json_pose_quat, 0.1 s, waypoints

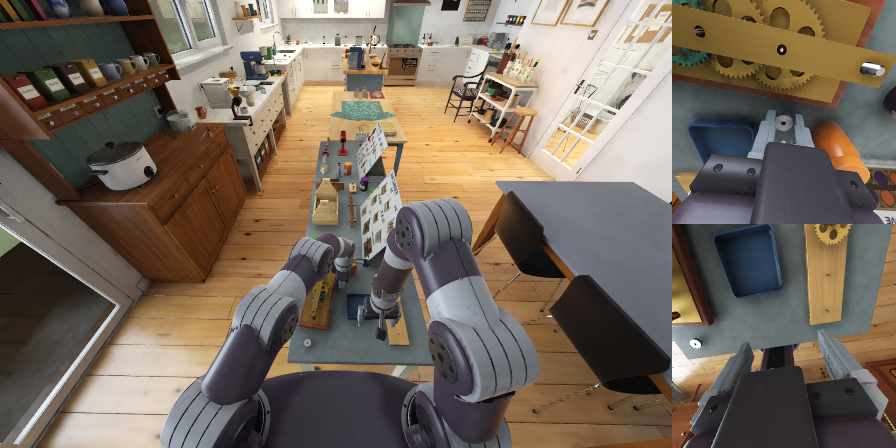R 325 -131 133, 0 0 -100, 0 -100 0, 94. L 529 -29 33, 0 0 -100, 99 -16 0, 25. Base. Camera 25 -1 868, 72 0 -70, 0 -100 0
{"right": {"position": [0.325, -0.131, 0.133], "rotation": [0.000, -1.000, 0.000, 0.001], "gripper": 0.094}, "left": {"position": [0.529, -0.029, 0.033], "rotation": [0.001, -0.761, -0.649, 0.002], "gripper": 0.025}, "base": [0.000, 0.000, 0.000]}

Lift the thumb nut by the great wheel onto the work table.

{"right": {"position": [0.324, -0.130, 0.134]}, "left": {"position": [0.529, -0.029, 0.030], "rotation": [0.000, -0.761, -0.649, 0.001], "gripper": 0.021}, "base": [0.000, 0.000, 0.001]}
